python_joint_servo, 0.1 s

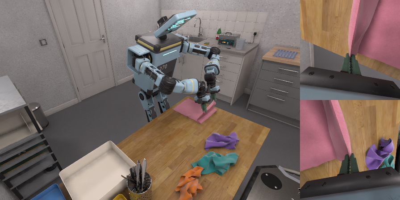R joints 91 14 -104 90 55 -71 -3, 499 -18 866, 36 0 -93, 93 -1 36, 4. L joints 91 38 -105 106 52 -66 -10, 487 170 866, 36 0 -93, -93 0 -36, 4. Torso joints 492. Base. Camera 941 -1040 1651, -60 58 -54, 71 70 -4
right.servo_j([1.581, 0.238, -1.809, 1.577, 0.957, -1.244, -0.051])
right.gripper.move(0.004)
left.servo_j([1.593, 0.669, -1.835, 1.857, 0.899, -1.156, -0.175])
left.gripper.move(0.004)
torso.move(0.492)
base.move(0.000, 0.000, 0.000)

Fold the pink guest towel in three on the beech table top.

right.servo_j([1.607, 0.205, -1.773, 1.439, 1.070, -1.230, -0.190])
right.gripper.move(0.000)
left.servo_j([1.627, 0.619, -1.796, 1.690, 1.054, -1.135, -0.336])
left.gripper.move(0.000)
